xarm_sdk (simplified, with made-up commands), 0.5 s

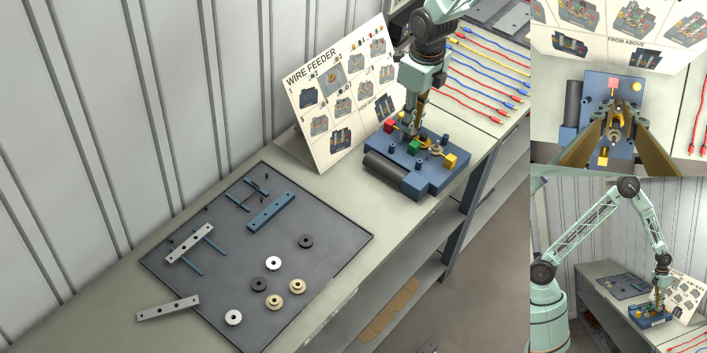R 699 -235 879, 0 0 -100, -1 -100 0, 22. Base. Camera 122 929 2099, 46 -46 -76, -73 -69 -3
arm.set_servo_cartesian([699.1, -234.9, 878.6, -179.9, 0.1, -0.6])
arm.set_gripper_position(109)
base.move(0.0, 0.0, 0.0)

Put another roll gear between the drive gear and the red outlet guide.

arm.set_servo_cartesian([699.0, -234.9, 864.1, -179.9, -0.2, -0.6])
arm.set_gripper_position(1)
base.move(-0.1, 0.1, 0.0)
